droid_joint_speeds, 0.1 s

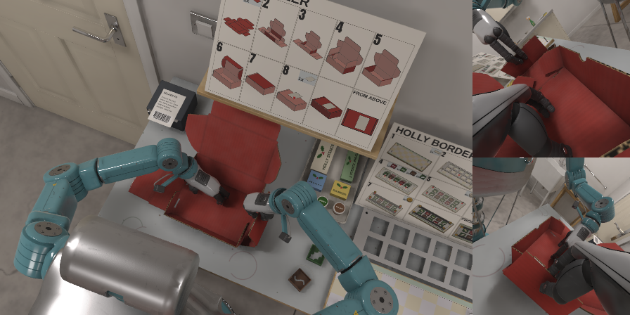R joints 66 43 -71 112 85 -70 -30, 394 -110 967, 0 -12 -99, -3 99 -12, 0, tips 16 37 124, 21 48 125, 2 48 125. L joints 42 31 -55 101 68 -66 -35, 408 60 877, 0 -1 -100, -9 100 -1, 62, tips 15 -5 124, 21 -83 125, 4 -81 125. Torso joints 359. Base. Camera 24 -215 2281, 35 17 -92, 44 -90 0

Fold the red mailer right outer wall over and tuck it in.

[0.18, -0.37, -0.14, -0.05, -0.24, -0.27, 0.44, 1.00, 0.000, 0.000, 0.000, 0.000, 0.000, 0.000, 0.000, 0.000, 0.000, 0.00, 0.00, 0.00, 0.00, 0.00, 0.00, 0.01, 0.39, 0.000, 0.000, 0.000, 0.000, 0.000, 0.000, 0.000, 0.000, 0.000, 0.000, 0.000, 0.000, 0.00]
